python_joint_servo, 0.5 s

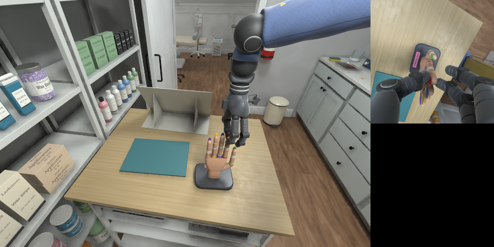R joints 130 37 -125 121 -67 29 -20, 615 -191 1131, -13 2 -99, -98 -17 13, 19, tips 0 -16 176, 15 35 178, -15 17 179. Torso joints 739. Camera 143 -9 1568, 79 -2 -61, -3 -100 0
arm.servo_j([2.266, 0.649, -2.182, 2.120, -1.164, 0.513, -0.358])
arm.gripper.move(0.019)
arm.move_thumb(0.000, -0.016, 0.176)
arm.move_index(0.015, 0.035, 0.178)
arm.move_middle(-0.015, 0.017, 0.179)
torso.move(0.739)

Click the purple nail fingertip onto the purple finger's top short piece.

arm.servo_j([2.330, 0.634, -2.155, 2.116, -1.190, 0.573, -0.338])
arm.gripper.move(0.028)
arm.move_thumb(0.000, -0.021, 0.176)
arm.move_index(0.015, 0.040, 0.178)
arm.move_middle(-0.015, 0.022, 0.179)
torso.move(0.741)
